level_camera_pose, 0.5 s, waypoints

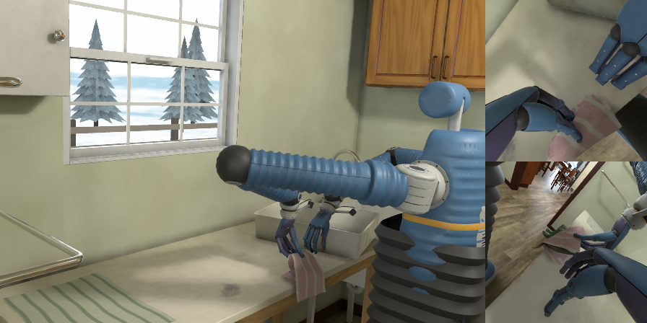R 348 638 1827, -2 100 0, -68 -1 -73, 60, tips 15 4 143, 23 78 142, 6 79 142, -11 80 137. L 243 623 1693, 43 81 -40, 60 -59 -54, 3, tips 14 -22 145, 22 -40 141, 8 -41 142, -10 -43 138. Camera 703, 1 16 99, 100 -5 0
R587660707498600500432499427060t500500500i500500500m500500500r500500500 L561656673543581460560441446003t500500500i500500500m500500500r500500500

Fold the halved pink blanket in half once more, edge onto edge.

Rt500499499 L553666681545578457558438447000t503465496i495515491m497510495r500501500
